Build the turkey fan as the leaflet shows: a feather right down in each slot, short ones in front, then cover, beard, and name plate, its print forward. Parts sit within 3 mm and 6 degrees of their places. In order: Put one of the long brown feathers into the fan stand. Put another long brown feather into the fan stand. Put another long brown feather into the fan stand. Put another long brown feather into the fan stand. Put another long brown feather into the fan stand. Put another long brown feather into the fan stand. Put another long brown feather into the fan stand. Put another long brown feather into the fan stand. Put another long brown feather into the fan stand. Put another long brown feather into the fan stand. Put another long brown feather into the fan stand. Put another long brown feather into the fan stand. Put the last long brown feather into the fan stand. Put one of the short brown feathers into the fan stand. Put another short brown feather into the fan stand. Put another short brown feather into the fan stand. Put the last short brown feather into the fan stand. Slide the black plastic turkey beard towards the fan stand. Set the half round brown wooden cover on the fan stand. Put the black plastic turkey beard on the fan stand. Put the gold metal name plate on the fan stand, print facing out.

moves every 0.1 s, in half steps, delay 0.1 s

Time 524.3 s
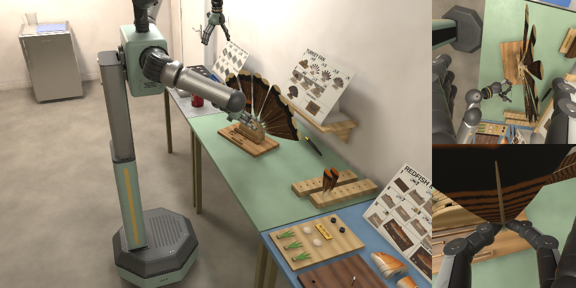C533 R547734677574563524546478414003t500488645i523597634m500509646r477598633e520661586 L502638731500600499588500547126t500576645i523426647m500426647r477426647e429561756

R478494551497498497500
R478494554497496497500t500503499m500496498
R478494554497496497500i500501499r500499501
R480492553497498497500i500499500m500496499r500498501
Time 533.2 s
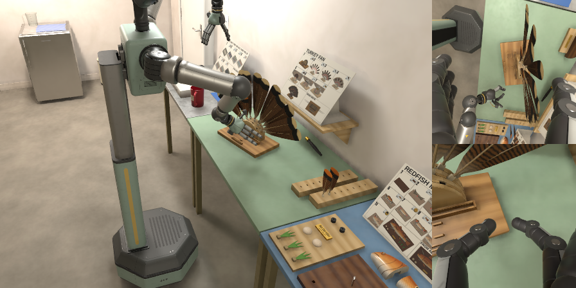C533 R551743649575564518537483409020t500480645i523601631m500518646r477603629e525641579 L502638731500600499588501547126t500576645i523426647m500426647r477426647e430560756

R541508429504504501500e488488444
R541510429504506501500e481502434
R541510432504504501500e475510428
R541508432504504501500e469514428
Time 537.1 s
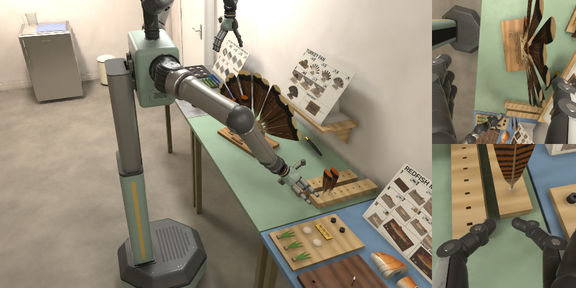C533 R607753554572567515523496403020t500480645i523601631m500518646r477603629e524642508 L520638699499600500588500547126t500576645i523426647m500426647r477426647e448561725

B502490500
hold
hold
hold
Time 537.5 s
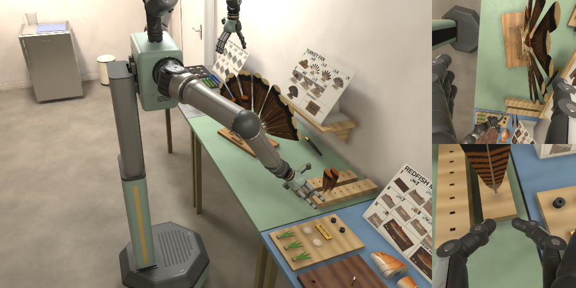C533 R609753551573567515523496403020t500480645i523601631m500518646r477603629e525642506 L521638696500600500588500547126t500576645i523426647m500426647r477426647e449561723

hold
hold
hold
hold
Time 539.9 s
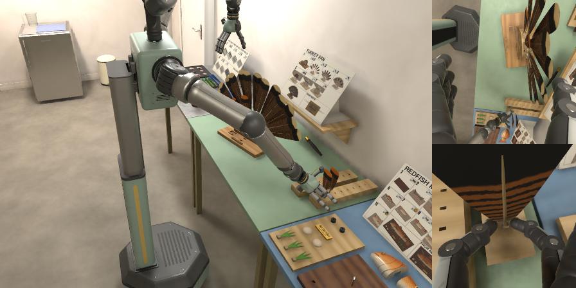C533 R628763559573567515523497403016t500482645i523599632m500516646r477603629e534654525 L521638696500600500588500547126t500576645i523426647m500426647r477426647e449561722

hold
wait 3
R499496499
hold
hold
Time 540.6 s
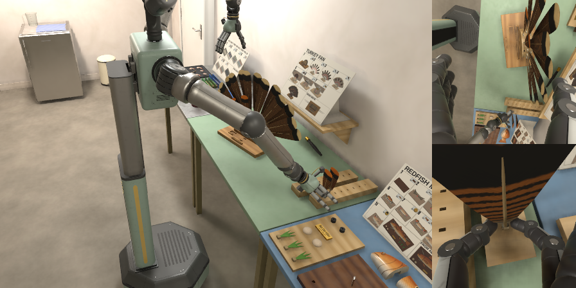C533 R628763559573567515523497403016t500482645i523599632m500516646r477603629e534654525 L521638696500600500588500547126t500576645i523426647m500426647r477426647e449561722

hold
Rt500502500i500503497m500498500
R497498497t500503499i500503498m500495498
Rt500500501i500503497m500499500
Rt500503501m500497501
Rt500504500i500502498m500498501
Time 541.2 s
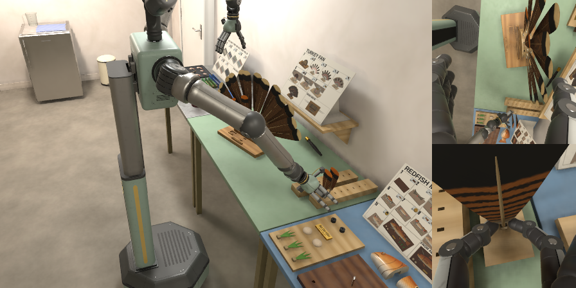C533 R628763559573567515523497403012t500483645i523601630m500514646r477603629e534654525 L521638696500600500588500547126t500576645i523426647m500426647r477426647e449561722

Rt500505500m500496500
Rt500507497i500499501m500491496r500499501
Rt500501500i500501500m500499500r500500499
Rt500503499i500500501m500496499r500499500
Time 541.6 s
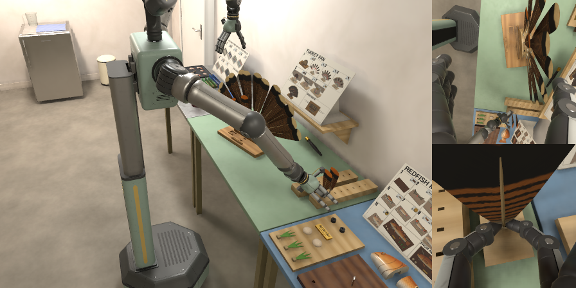C533 R628763559573567515523497403003t500488644i523602629m500509645r477602630e534654525 L521638696500600500588500547126t500576645i523426647m500426647r477426647e449561722

Rt500508497i500496503m500488495r500498502
Rt500514494i500494505m500479489r500496503
Rt500513494i500494505m500481490r500495504
Rt500511495i500494505m500484492r500493505
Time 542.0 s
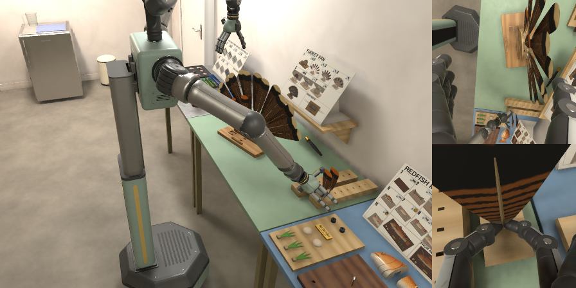C533 R628763559573567515523497403000t500490644i523598633m500507645r477597634e534654525 L521638696500600500588500547126t500576645i523426647m500426647r477426647e449561722

Rt500509496i500494505m500487494r500493505
Rt500507497i500493505m500489495r500493504
Rt500506497i500493504m500491496r500493504
Rt500505498i500496503m500492497r500494504
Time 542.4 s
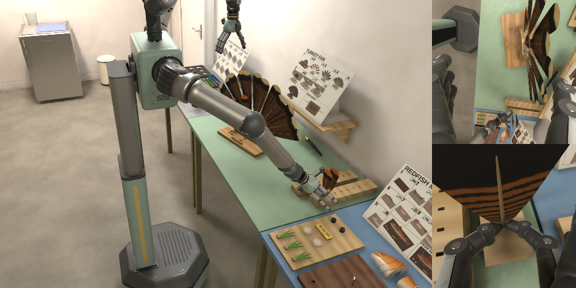C533 R628763559573567515523497403000t500490644i523591639m500507645r477588640e534654525 L521638696500600500588500547126t500576645i523426647m500426647r477426647e449561722

Ri500495503m500493497r500493504
Ri500495503
R499492501t500504498i500498501m500493497r500498501
R497486500i500499500m500494498r500499500
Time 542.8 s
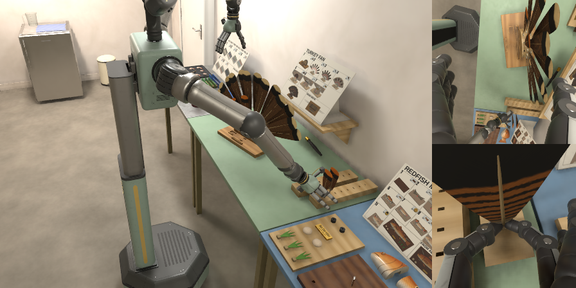C533 R628763559573567515523497403001t500489644i523584642m500508646r477581644e534654525 L521638696500600500588500547126t500576645i523426647m500426647r477426647e449561722

R497480500t500504499
R496478501i500499500
R497476503i500497501r500499500
R496476501t500504499m500495498r500501500
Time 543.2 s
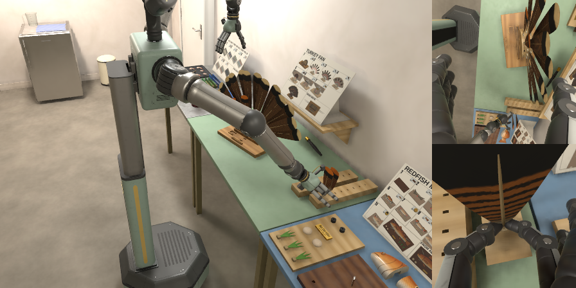C533 R628759559573567515523497403001t500489644i523583643m500508646r477580644e534651522 L521638696500600500588500547126t500576645i523426647m500426647r477426647e449561722

R494474500t500502499i500501500m500496498r500503498
R489472503i500505497m500498499r500506497
R479472507t500501499i500507496r500508495
R468476510t500501500i500508495m500499500r500509495
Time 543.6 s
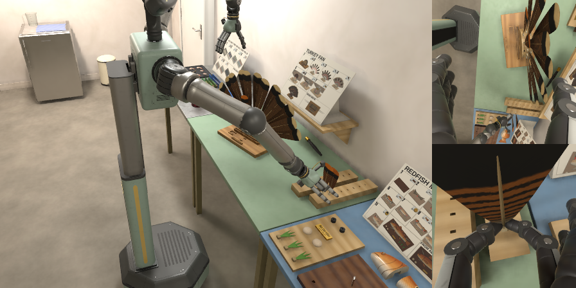C533 R627755559573567515523497403002t500489645i523585642m500509646r477584642e533648520 L521638696500600500588500547126t500576645i523426647m500426647r477426647e449561722

R461476518i500508495r500508495
R456478522500498500500m500497499
R455480535501496501500m500497499
R454484547i500502499r500502499
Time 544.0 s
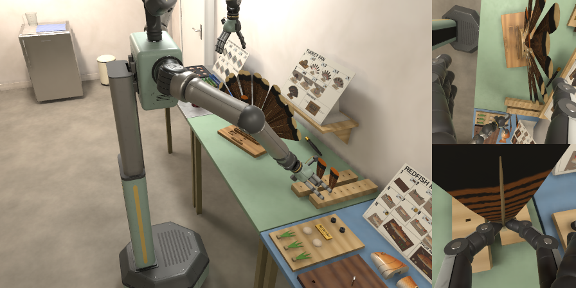C533 R617750564572567516524497403002t500489645i523593636m500509646r477593637e531643514 L521638696500600500588500547126t500576645i523426647m500426647r477426647e449561722

R454484556504496501500i500502499m500498499r500502498
R453488557504494501500i500502498r500502498e507492507
R451488559504494501500i500502498m500499500r500503498
R451486562504496501500i500503498r500503498
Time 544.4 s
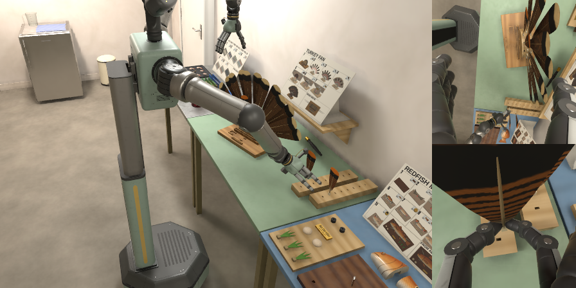C533 R608748575571567520527499404002t500489645i523595635m500509646r477595635e531641514 L521638696500600500588500547126t500576645i523426647m500426647r477426647e449561722

R451488562503496503500i500503498r500502498
R451490562503494503500t500501500i500502498r500502498
R451488562504494501500i500502498r500504496
R451488562504494501500
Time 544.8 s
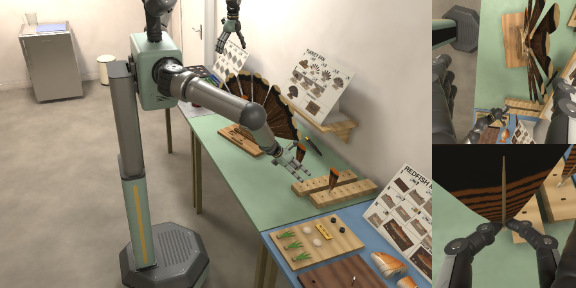C533 R597745590569568525531503405003t500489645i523597634m500509647r477596635e533641516 L521638696500600500588500547126t500576645i523426647m500426647r477426647e449561722

R453488560
R454486559504496501500
R454488559504494501500
R453488557503494503500
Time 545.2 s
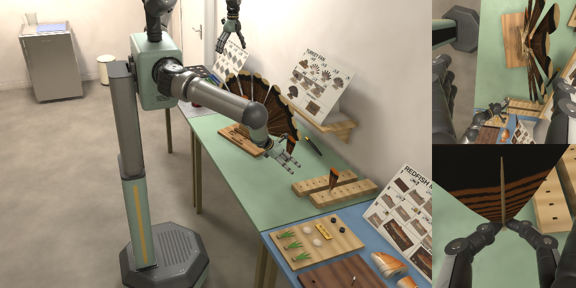C533 R587743603568568529534506406003t500489645i523597634m500509647r477596635e535642520 L521638696500600500588500547126t500576645i523426647m500426647r477426647e449561722

R451488559503494503500
R454488559504496501500
R456490560504496501500r500505495
R458490560504496501500e516506541
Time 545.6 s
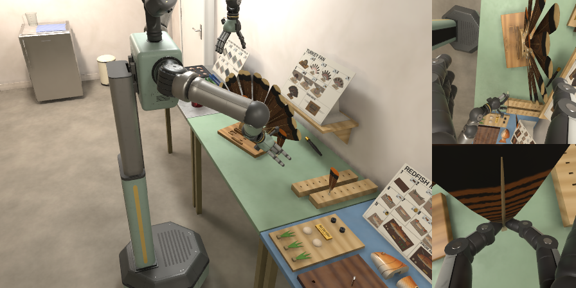C533 R579741614566568533537509408003t500489645i523597634m500509647r477596635e536644524 L521638696500600500588500547126t500576645i523426647m500426647r477426647e449561722

R461490560504494501500
R467490557
R471492556501496501500
R474490556503496503500
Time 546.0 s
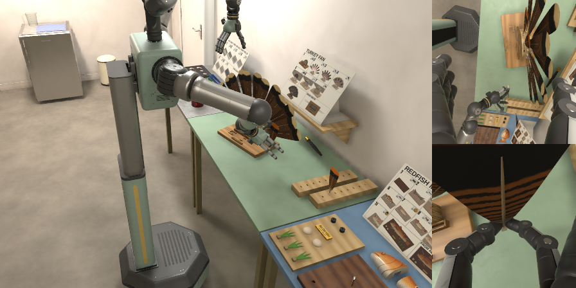C533 R571739627564568536540511409003t500489645i523597634m500509647r477596635e539645532 L521638697500600499588500547126t500576645i523426647m500426647r477426647e449561722

R475490554503496503500
R477490553
R478492551501496501500
R480492553503496503500
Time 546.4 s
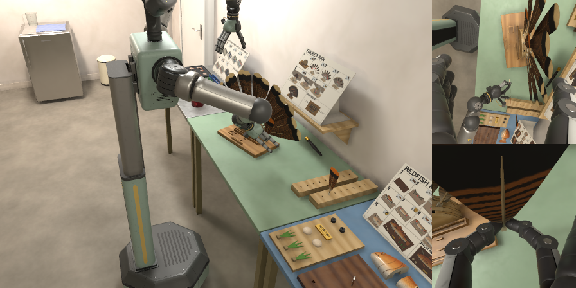C533 R567737639562568539542513410003t500489645i523597634m500509647r477596635e541648541 L521638697500600500588500547126t500576645i523426647m500426647r477426647e449561722

R480492553504496501500
R480492550
R480490550501498501500
R480490553503496503500
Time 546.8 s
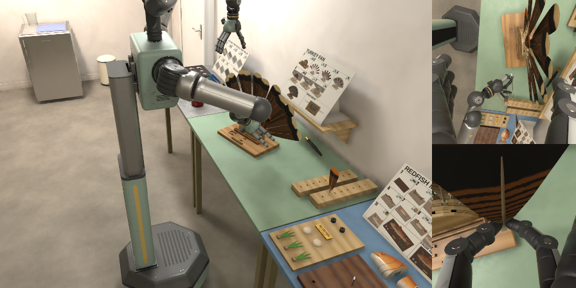C533 R562736652560568542544516412003t500489645i523597634m500509647r477596635e542652551 L521638697500600500588500547126t500576645i523426647m500426647r477426647e449561722

R480492553
R480492550501496501500
R478492551503496503500
R480492550504498501500
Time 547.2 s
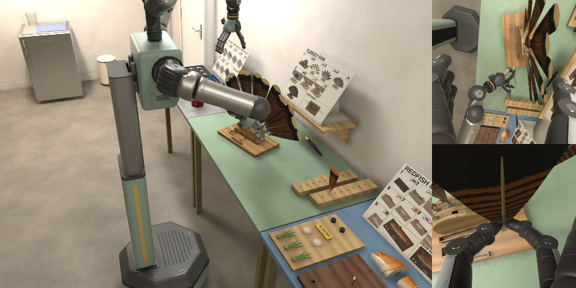C533 R558734662558568545547518413003t500489645i523597634m500509647r477596635e542654557 L521638697500600499588500547126t500576645i523426647m500426647r477426647e449561722

R478492551503498500500
R480490553503496500500
R480492550503496503500
R481492548503496503500
